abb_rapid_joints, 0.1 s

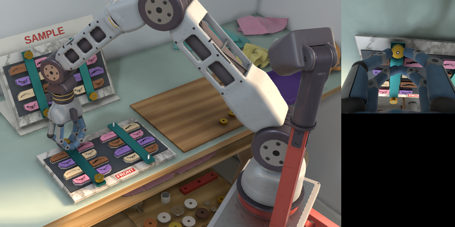R joints -8 41 95 2 48 115, 867 83 45, -7 2 -100, -33 -94 1, 17, tips 18 -16 146, 18 17 147, -18 5 142, -18 -5 142. Torso joints 383. Base. Camera 94 1056 1051, 34 -73 -59, -89 -46 5
MoveAbsJ [-7.5,40.8,95.1,2.2,48.0,115.3], vmax, fine, tool0;
g_MoveTo 17.4;
Set_thumb [17.7,-16.5,146.3];
Set_index [18.4,16.9,146.6];
Set_middle [-18.4,5.2,142.2];
Set_ring [-18.4,-4.8,142.0];
Set_torso [383.1];
Set_base [0.0,0.0,0.0];

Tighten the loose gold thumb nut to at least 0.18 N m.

MoveAbsJ [-7.5,40.8,95.2,2.2,47.9,115.4], vmax, fine, tool0;
g_MoveTo 2.5;
Set_thumb [18.5,10.3,132.5];
Set_index [18.4,-20.0,125.7];
Set_middle [-18.4,-17.6,128.3];
Set_ring [-18.4,17.8,128.1];
Set_base [0.1,0.1,0.0];
